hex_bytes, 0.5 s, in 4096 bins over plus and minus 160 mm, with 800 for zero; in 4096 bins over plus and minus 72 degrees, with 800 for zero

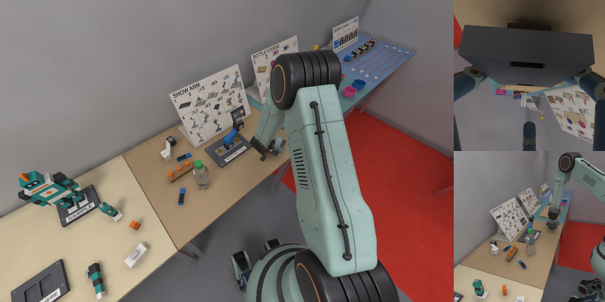R 250 699 562, 46 66 59, -54 -32 78, 96, tips 0 -56 146, 40 26 148, -55 32 147. Base. Camera 780, 0 82 58, 100 0 0

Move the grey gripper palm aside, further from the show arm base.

8457D58417F380380F6EF800800800800800800800800800800800800
